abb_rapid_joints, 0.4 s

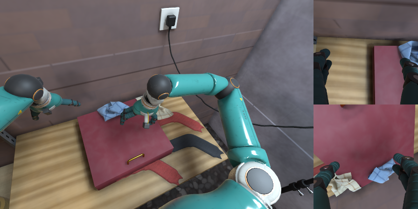R joints 122 60 -57 117 94 -93 18, 479 -52 926, 25 19 -95, 34 90 27, 103, tips 0 -60 147, 12 60 148, -12 60 148. L joints -26 147 71 85 -78 68 -46, 642 215 954, 47 -3 -88, -5 -100 0, 126, tips 0 75 145, 12 -74 147, -12 -74 147. Torso joints 302. Base. Camera 148 86 1447, 55 -37 -75, -47 -88 8
T_ROB_R: MoveAbsJ [122.3,60.0,-56.7,117.2,93.7,-92.8,18.5], vmax, fine, tool0;
T_ROB_R: g_MoveTo 102.9;
T_ROB_R: Set_thumb [0.0,-59.9,147.5];
T_ROB_R: Set_index [11.5,60.0,148.4];
T_ROB_R: Set_middle [-11.5,60.0,148.4];
T_ROB_L: MoveAbsJ [-26.2,146.6,71.2,85.2,-78.4,67.5,-46.3], vmax, fine, tool0;
T_ROB_L: g_MoveTo 126.1;
T_ROB_L: Set_thumb [0.0,75.1,145.5];
T_ROB_L: Set_index [11.5,-74.1,146.5];
T_ROB_L: Set_middle [-11.5,-74.1,146.5];
Set_torso [302.0];
Set_base [0.0,0.0,0.0];

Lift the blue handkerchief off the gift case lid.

T_ROB_R: MoveAbsJ [117.2,62.9,-57.0,123.5,80.2,-85.6,33.9], vmax, fine, tool0;
T_ROB_R: g_MoveTo 86.3;
T_ROB_R: Set_thumb [0.0,-50.0,145.9];
T_ROB_R: Set_index [11.5,52.0,146.8];
T_ROB_R: Set_middle [-11.5,52.0,146.8];
